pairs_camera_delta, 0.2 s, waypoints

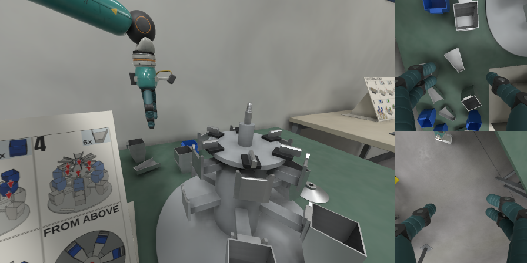R 449 -14 -148, 0 94 35, 26 -34 90, 76, tips 0 -47 145, 12 46 147, -12 46 146. L -145 -40 441, -1 93 37, 28 35 -89, 76, tips 0 47 146, 12 -46 147, -12 -46 147. Base. Head 30 21. Camera 323, 0 -93 -36

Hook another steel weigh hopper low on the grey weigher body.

R: position x=+0 y=+0 z=+0 rotation rx=-0.1 ry=-0.2 rz=-0.1 grip=-1 thumb thumb_x=+0 thumb_y=+0 thumb_z=+0 index index_x=+0 index_y=+0 index_z=+0 middle middle_x=+0 middle_y=+0 middle_z=+0 | L: position x=-71 y=+12 z=+64 rotation rx=+0.0 ry=-5.6 rz=-2.2 grip=+1 thumb thumb_x=+0 thumb_y=+0 thumb_z=+0 index index_x=+0 index_y=+0 index_z=+0 middle middle_x=+0 middle_y=+0 middle_z=+0 | base forward=+0 left=+0 turn_left=+0.0
